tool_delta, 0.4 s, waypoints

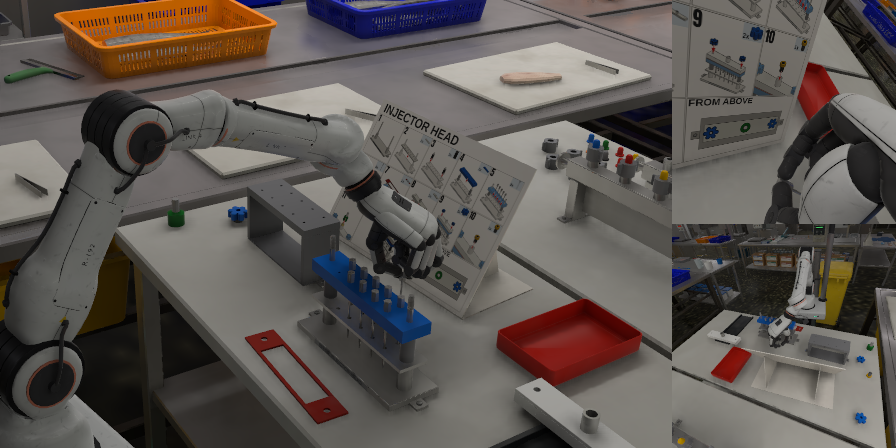R 157 893 1508, 0 100 0, 98 0 -19, 0, tips 25 51 154, 27 77 157, 9 63 91, -14 59 82, -31 59 74. Base. Camera 1811, 2 46 89, 100 -4 0

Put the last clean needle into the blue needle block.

R502500347500500500501t500504498i501496498m500500500r500500500l501500500 B500500500
